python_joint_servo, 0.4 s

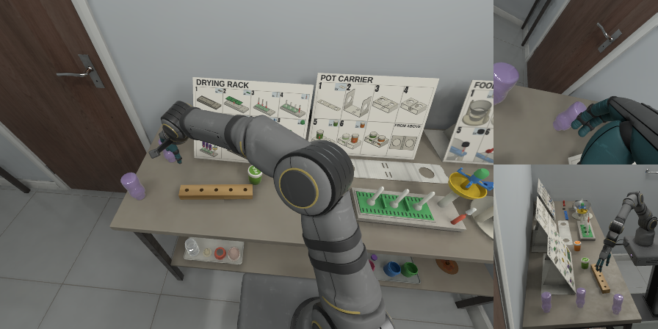R joints -24 36 33 76 -33 38 22, 458 424 178, 0 0 -100, 73 69 0, 55, tips 13 6 104, 17 73 105, 3 74 105. Torso joints 531. Base. Head 5 50. Camera 16 166 679, 64 6 -77, 9 -100 0
arm.servo_j([-0.418, 0.637, 0.572, 1.326, -0.575, 0.658, 0.384])
arm.gripper.move(0.055)
arm.move_thumb(0.013, 0.006, 0.104)
arm.move_index(0.017, 0.073, 0.105)
arm.move_middle(0.003, 0.074, 0.105)
torso.move(0.531)
base.move(0.000, 0.000, 0.000)
head.move(0.087, 0.873)

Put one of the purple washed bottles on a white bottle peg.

arm.servo_j([-0.656, 0.897, 0.563, 0.976, -0.636, 0.745, 0.334])
arm.gripper.move(0.056)
arm.move_index(0.017, 0.074, 0.105)
head.move(0.087, 0.874)
